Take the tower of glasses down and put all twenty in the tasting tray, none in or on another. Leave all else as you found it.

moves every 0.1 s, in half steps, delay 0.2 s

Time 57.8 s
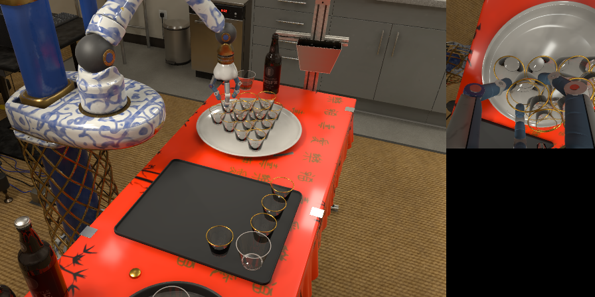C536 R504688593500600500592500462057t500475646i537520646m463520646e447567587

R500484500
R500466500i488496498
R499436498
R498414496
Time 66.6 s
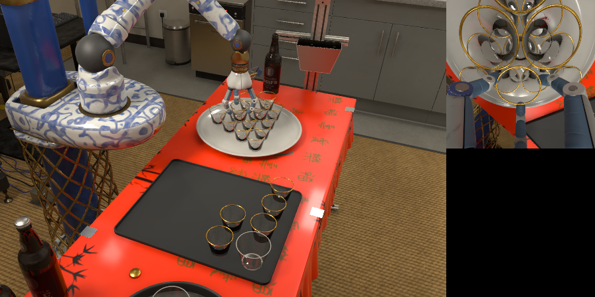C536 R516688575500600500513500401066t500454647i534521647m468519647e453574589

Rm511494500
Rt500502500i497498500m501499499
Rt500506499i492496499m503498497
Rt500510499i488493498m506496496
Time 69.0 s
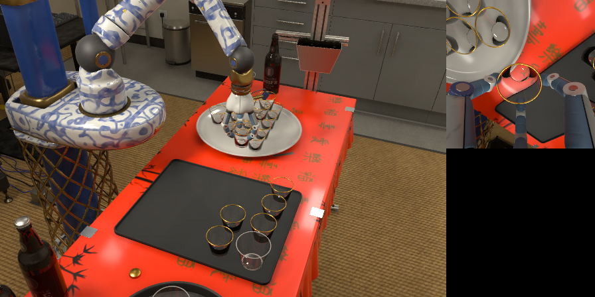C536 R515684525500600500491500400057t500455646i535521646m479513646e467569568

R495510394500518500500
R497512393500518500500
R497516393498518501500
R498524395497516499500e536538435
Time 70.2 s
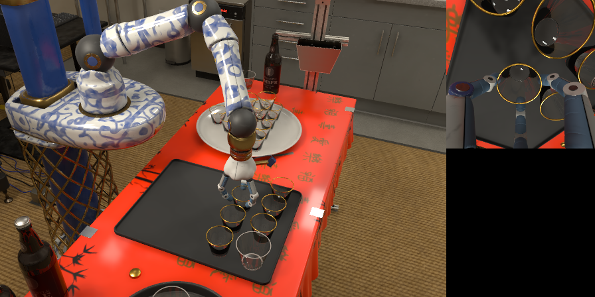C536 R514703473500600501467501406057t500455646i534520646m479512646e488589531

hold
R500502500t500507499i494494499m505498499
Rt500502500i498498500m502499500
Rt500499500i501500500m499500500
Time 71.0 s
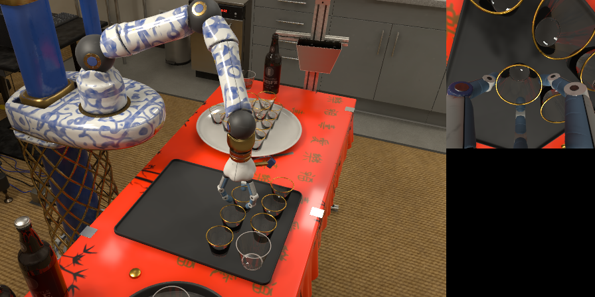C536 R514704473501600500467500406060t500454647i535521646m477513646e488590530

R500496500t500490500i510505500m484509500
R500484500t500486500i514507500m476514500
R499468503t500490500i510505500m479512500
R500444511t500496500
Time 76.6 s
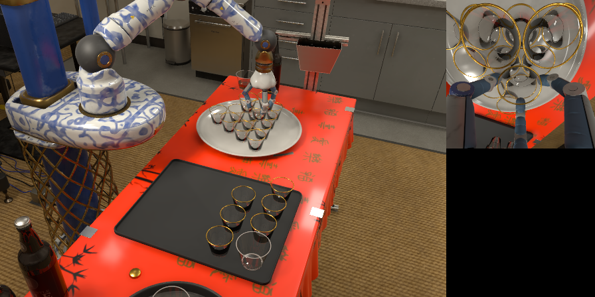C536 R537687576500600500592500461057t500456647i534521646m477513645e468581579

R494472448
R491482421500498500500
R488494403500496500500e511478463
R486502398501494502500e514484462
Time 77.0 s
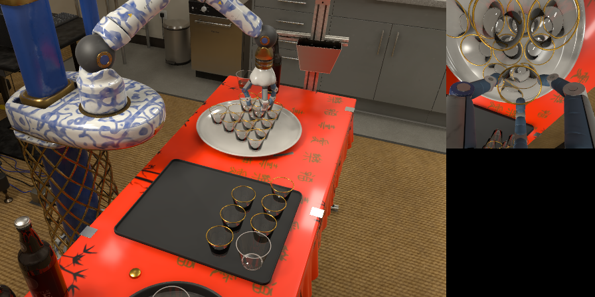C536 R536681569501600500592500461057t500456647i534521646m477513645e467576576

R487508399499494503500
R486510398498494501500
R487512395500492500500
R488510397500492500500
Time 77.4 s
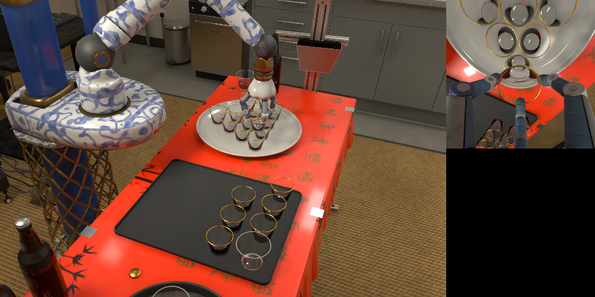C536 R533682546500600500594500465057t500456647i534521646m477513645e470572567

R489510399498494501500
R487512399498494501500e520504449
R486516398500494500500e521508446
R487520399500494500500m508496497e521512441
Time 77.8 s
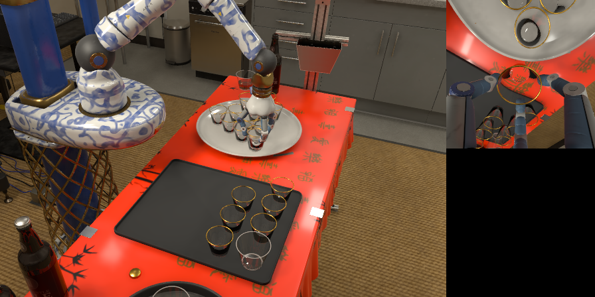C536 R531684527500600500595500470057t500456647i534521646m477513645e474570554

R488526401500494500500e522518439
R487540410500494500500
R489554420
R493558447
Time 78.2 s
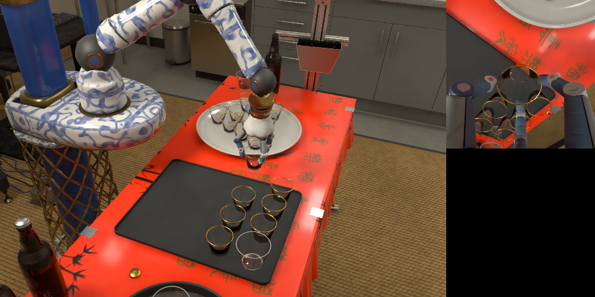C536 R528690502500600501597500475057t500456647i534521646m477514645e479573541

R498554473497500499500
R499540492
R499524498
R500510500
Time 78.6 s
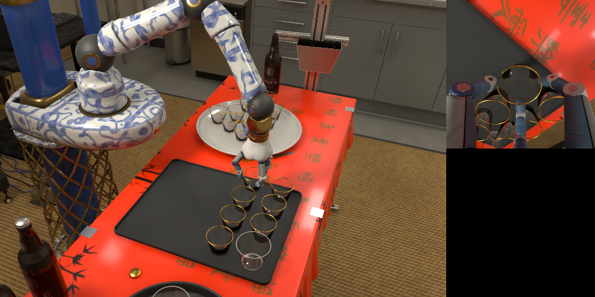C536 R526702492500600500597501476057t500456647i534521646m477514645e484581531

hold
hold
Rt500504499i495497499m504498499
R500502500t500501500i500500501m500500501
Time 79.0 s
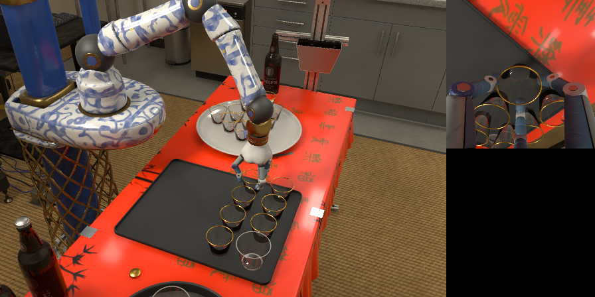C536 R526704492500600500597500476057t500456647i534520646m477513645e485583531

Rt500499500i501500500m499501500
Rt500498500i501500500m499501500
Rt500498500i502501500m498501500
Rt500497500i502501500m497501500
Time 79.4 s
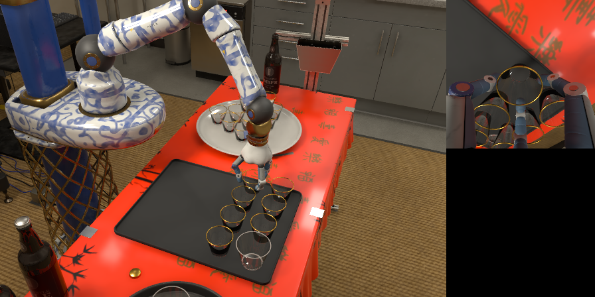C536 R526704492500600500597500476060t500455647i535521646m476514646e485583531

Rt500492500i507504500m488507500
R499496503t500487500i512506500m479512501
R498486501t500488500i512506500m479512501
R501470502t500494500m485508500
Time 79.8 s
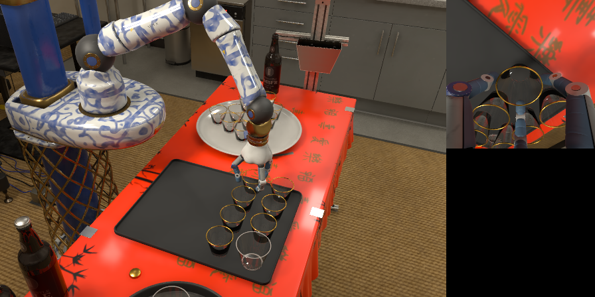C536 R526704492500600500597500476073t500449647i540524646m469518646e485583531

R499448509t500499500i504502500
R498434522t500502500m497502500e477458529
R500436552500498500500e473458546
R499448582501496502500e470460558
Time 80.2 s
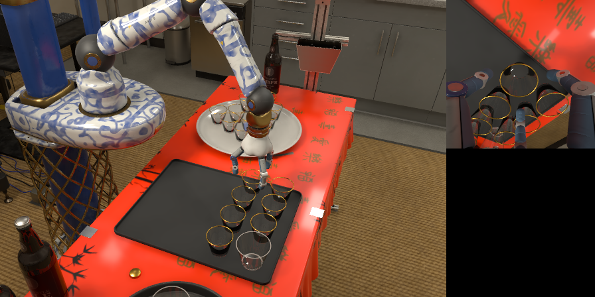C536 R526696493500600500597500476100t500440647i549529646m451528646e483578532

R500460600501494502500e469468562
R499472604500494500500e469474562
R499480608500494500500e471480562
R499482608501492502500e472486557
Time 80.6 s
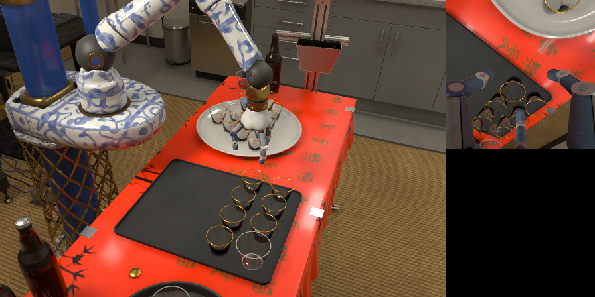C536 R526685512500600500598499480100t500442647i550529646m450529647e476569544

R498484607501492502500e473490554
R499484608501492502500e472492553
R499486608500492500500e471496551
R499486608502492499500e470498549
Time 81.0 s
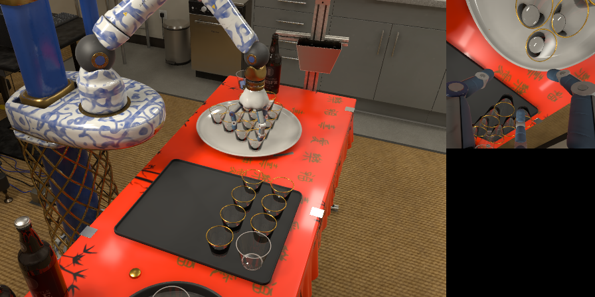C536 R526681535500600500599500485100t500442647i550529646m450529647e469566557

R500484606502492499500
R500484606500492500500
R499486608501492502500
R499488608501494502500
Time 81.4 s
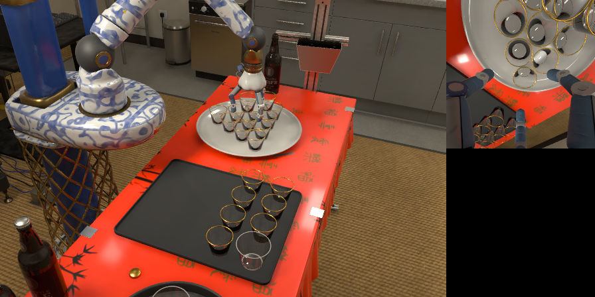C536 R526678559500600500600500491100t500442647i550529646m450529647e463565568

R499492608502494499500
R499496604502494499500e483520542
R498504585
R500512563
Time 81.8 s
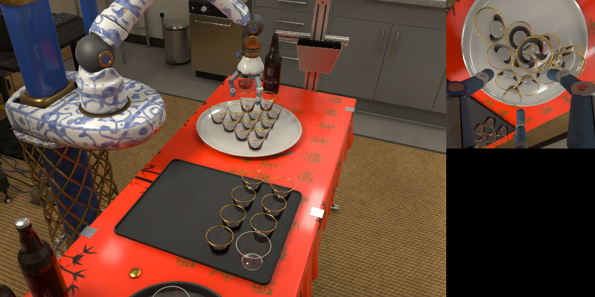C536 R525676583500600500600500496100t500442647i550529646m450529647e458567577

R501518534
R500518511
R500512500
hold
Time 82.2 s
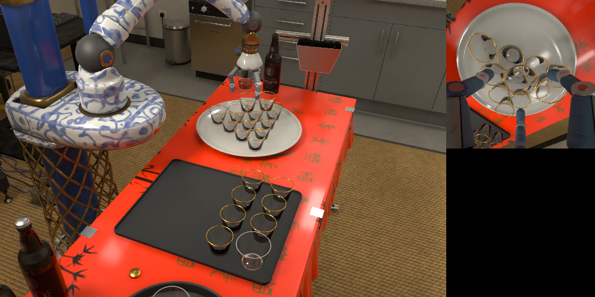C536 R525678594500600500600500497100t500442647i550529646m450529647e457572583

hold
hold
hold
R500514500t500504500i498498500m502499500
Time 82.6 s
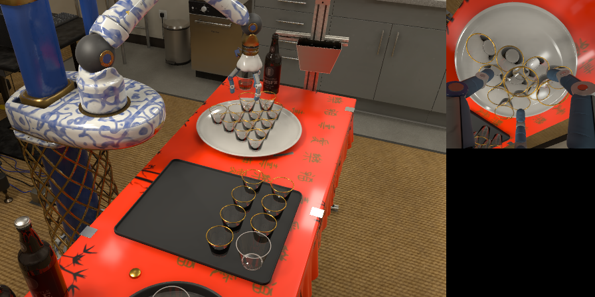C536 R525680595500600500600500497100t500442647i550529646m450529647e458573584

R499530503t500509500i493495500m507496500
R499534503t500512500i489494500m510494500
R500528500i489494500m510494500
R499518498t500506500i489494500m510494500
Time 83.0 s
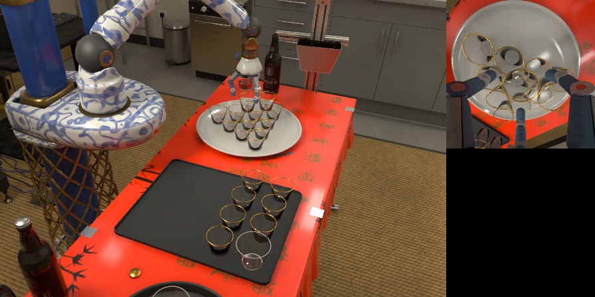C536 R525684595500600500600500497089t500448647i546526646m454527647e459575584

R500510500500498500500t500509500i490494500m510494500
Rt500512500i490494500m511494500
Rt500512500i490494500m511494500
Rt500501499i497498499m503498499
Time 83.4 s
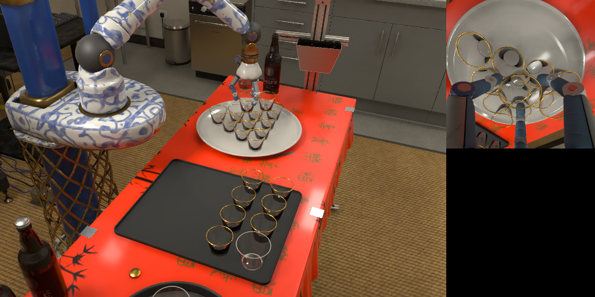C536 R525688595500600500600500497063t500459647i533519647m466520647e460577585

Rt500504498i492495497m507495497
Rt500508497i488493495m512492495
Ri488494496m512493496
R499498498t500509498m511494497
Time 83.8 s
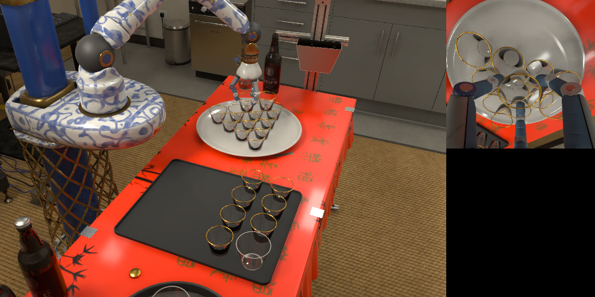C536 R525688595500600500600500498060t500460647i532518647m467519647e460577585

R499486498
R497476493i490494497
R490476470
R482482445e488468481
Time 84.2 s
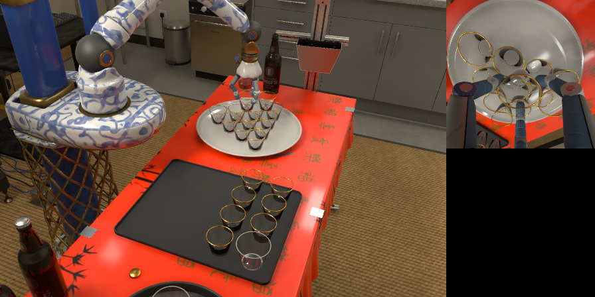C536 R525686595500600500600500498059t500460646i531518646m467518646e460576584

R475488419e491464473
R471494404500502500500
R471498397
R468500396
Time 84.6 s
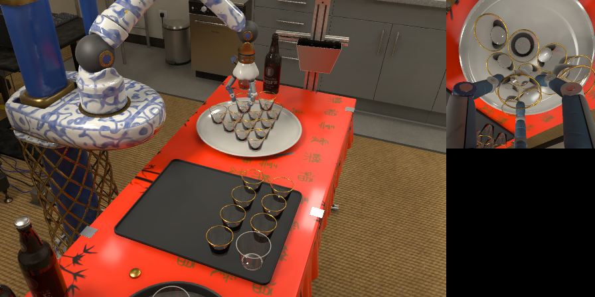C536 R521682581500600501600500497059t500460646i531518646m467519646e458569580

R468500396498502501500
R468502396
R469502398499504503500e510482455
R469502398e510486457
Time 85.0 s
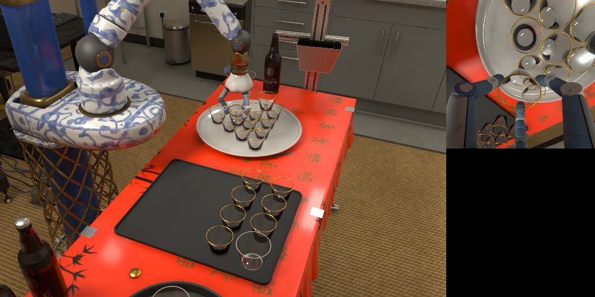C536 R514682558501600501600499496059t500460646i531518646m467519646e458561569

R469502398e510486451
R469502398498502501500e510488446
R471502397498504501500e511490443
R471502397e511492443
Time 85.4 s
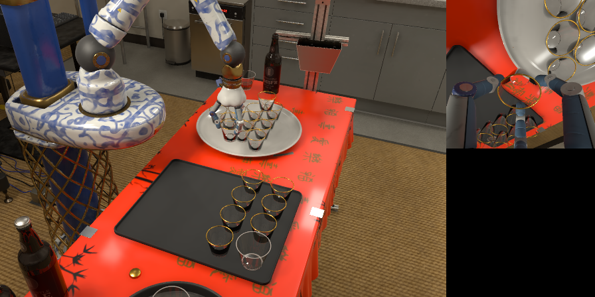C536 R508683535500600500600500494059t500460646i531518646m467519646e461557557

R468502396500502500500e511496442
R469502398500504500500
R469502398
R468502396498502501500
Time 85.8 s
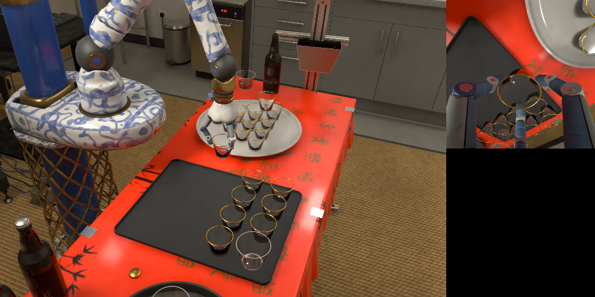C536 R501684513500600501600500492059t500460646i531518646m467519646e463555544

R468500396498502501500
R471500397
R470502396500504500500e510512440
R469504398e509516442
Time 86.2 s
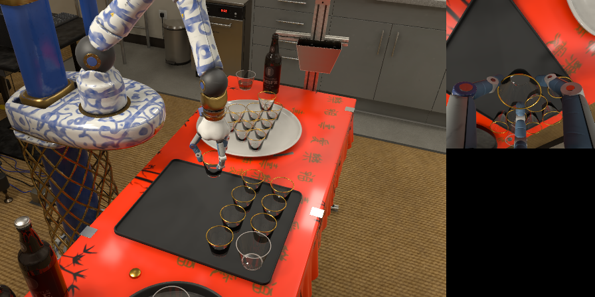C536 R494684490500600500600500491059t500460646i531518646m467519646e464555530

R469504398498502501500
R469506398498502501500
R469512398
R470524402500502500500
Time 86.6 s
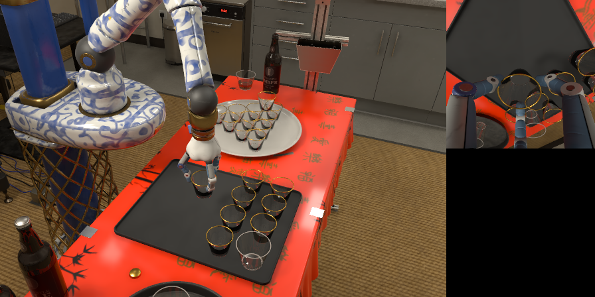C536 R488685467500600501599500489059t500460646i531518646m467519646e466559516

R474542409
R478560425497502499500
R485564452e514552451
R493560477
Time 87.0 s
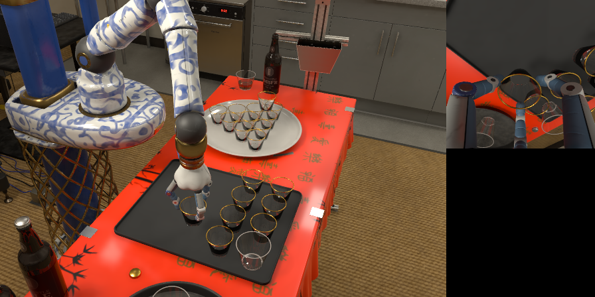C536 R482692446500600501599501487059t500460646i531518646m467519646e467567500

R499544492
R500526500
R501512502
hold
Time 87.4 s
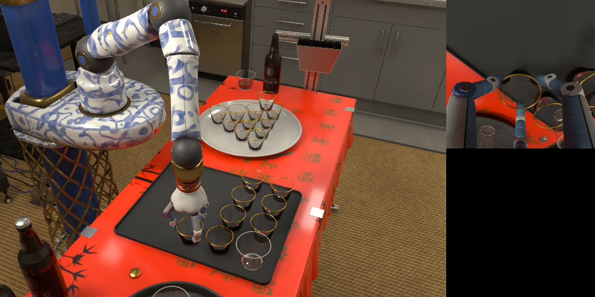C536 R480704441500600500599500487059t500460646i531518646m468519646e469577491

hold
hold
Rt500504499i495497499m505497499
R501504502t500499500i499500500m501500500
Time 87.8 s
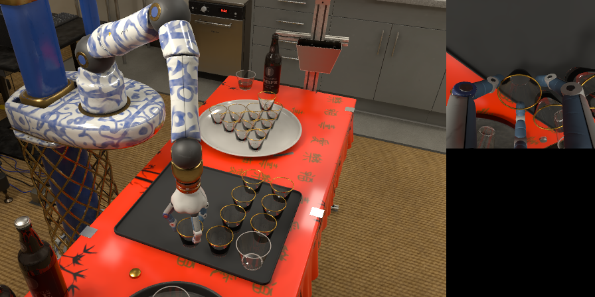C536 R480704441500600500599500487059t500461646i531518646m468519646e469577491

Ri501500500m499500500
R500502500t500499500i501501500m499501500
Rt500498500i502501500m498501500
R500498500t500497500i502501500m498501500
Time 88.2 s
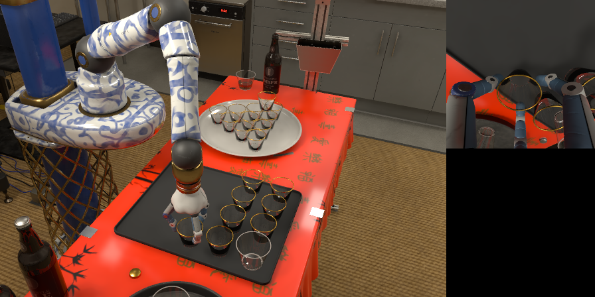C536 R480704442500600500599500487062t500459646i532518646m466519646e469577491

Rt500492500i509505500m492504500
R500496500t500487500i513508500m488507500
R500486500t500486500i514509500m487508500
R501472502t500492500i510506500m491506500
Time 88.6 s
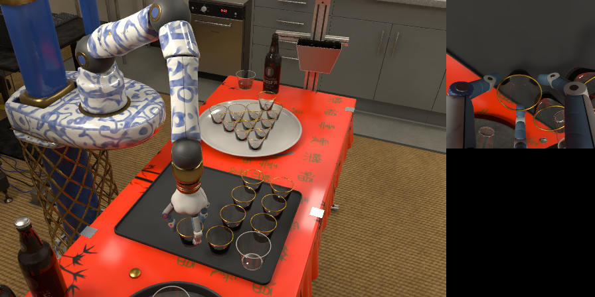C536 R480704442500600500599500487074t500453646i538521646m461522646e469577491

R500460504
R502452510t500499500
R513462531
R524476557
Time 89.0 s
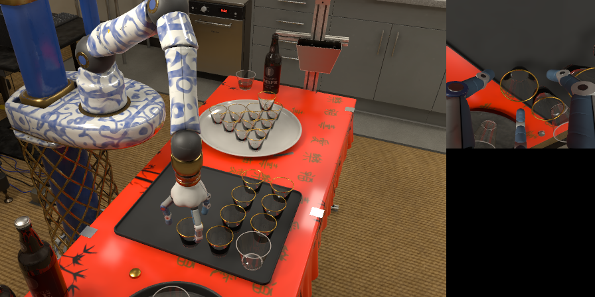C536 R481697442500600500599500487098t500443646i550529646m451529647e468573493

R533484581
R539486594e512476571
R540488598e513480573
R541488600e508482572
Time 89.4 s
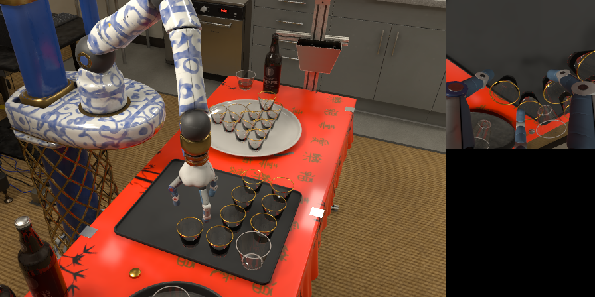C536 R486692456500600499599500487099t500442646i550529646m450529647e468567502

R542486597
R540486598
R541486600
R541488600
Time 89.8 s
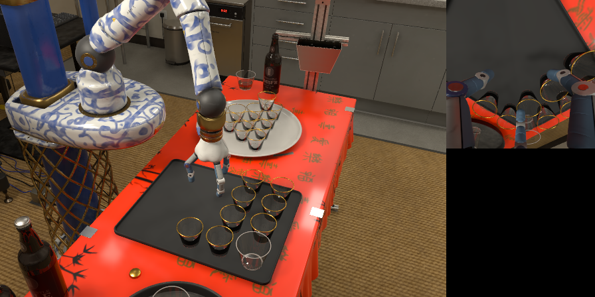C536 R495689478500600499599500487099t500442646i550529646m450529647e470562519

R541486600
R541486600e494496570
R540486598e494500570
R540488598e492502564
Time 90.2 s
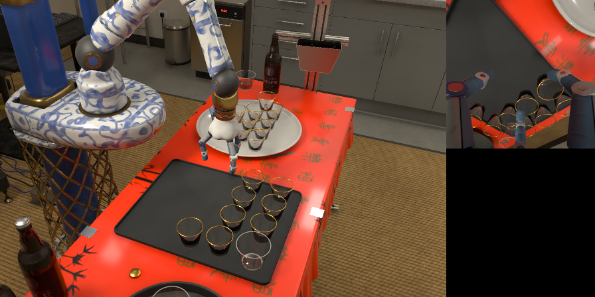C536 R504686500500600500599500487099t500442646i550529646m450529647e469559534

R540488598e490504560
R542486597e489508558
R540486598e489510557
R540486598e490512554
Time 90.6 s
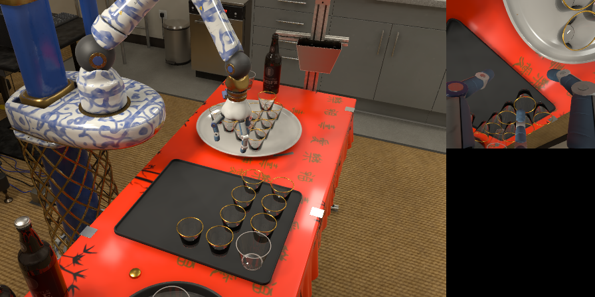C536 R513683522500600499599500487099t500442646i550529646m450529647e467560549

R540486598e493514551
R540488598e493516546
R541488600e494520544
R541486600e496524543
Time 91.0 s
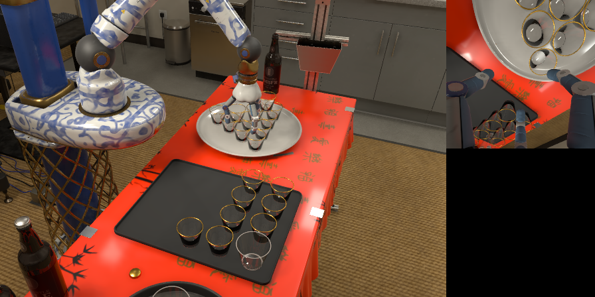C536 R522680543500600499599500487099t500442646i550529646m450529647e465562561

R543486599e498528542
R542486597e501530539
R540488598e504534535
R540490598e506538530
